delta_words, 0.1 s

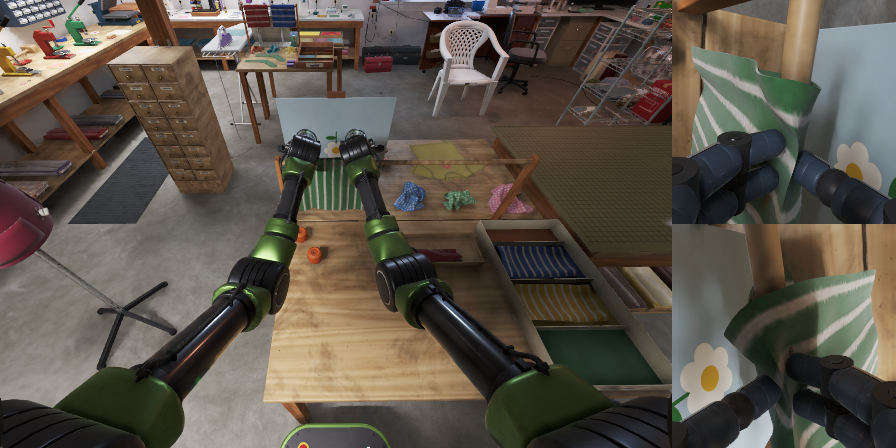R 62 534 772, 3 84 55, -4 55 -84, 4, tips 0 -10 144, 12 9 146, -12 11 146. L -93 533 769, -3 84 54, -5 -54 84, 3, tips 0 12 143, 12 -8 146, -12 -10 146. Base. Head 0 48. Camera 881, 0 74 67, 100 0 0

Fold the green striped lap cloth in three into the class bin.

R down 1 away 1 tipaway 0 close 4t500502499i500498499m500497499 L away 1 tipaway 0 close 3t500500500i500502499m500504499 B500500500 E499500
